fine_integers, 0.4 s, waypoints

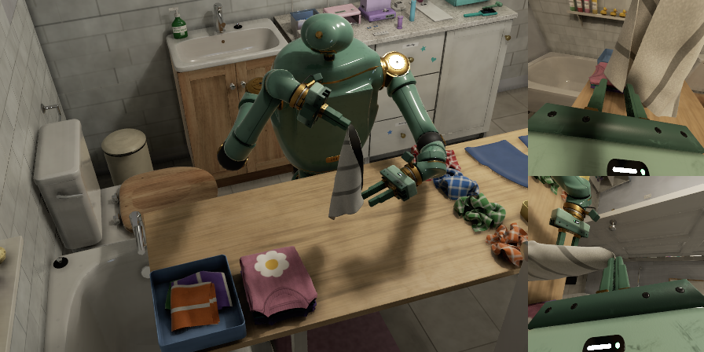R 563 -125 456, 65 66 -37, 27 26 93, 2. L 623 -71 231, 13 -97 -22, -99 -11 -13, 32. Base. Camera 1690 -587 1243, -77 16 -62, 26 96 -7
56343,-12547,45584,8843,21265,14406,151,62284,-7088,23142,14152,-14129,12716,3190,0,0,0

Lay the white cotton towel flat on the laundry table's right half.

56334,-12534,45594,8847,21260,14416,293,62310,-7250,23156,14166,-14129,12720,3190,15,-1,0
